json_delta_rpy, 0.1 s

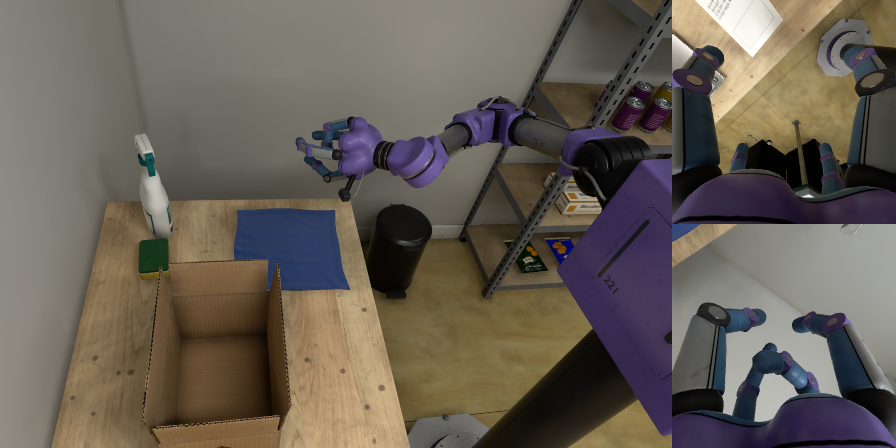R 560 -557 268, 67 -69 -29, 3 -36 93, 2, tips 0 -47 179, 30 0 179, 0 -26 113, -30 0 179. L 444 406 299, 0 0 -100, 0 -100 0, 195, tips 0 110 179, 110 0 179, 0 -110 179, -110 0 179. Camera 781 300 940, -24 -64 -73, -97 21 13

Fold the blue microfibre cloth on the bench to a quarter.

{"right": {"position": {"x": -3.8, "y": -1.3, "z": -8.4}, "rotation": {"roll": 1.5, "pitch": 2.6, "yaw": -0.7}}}
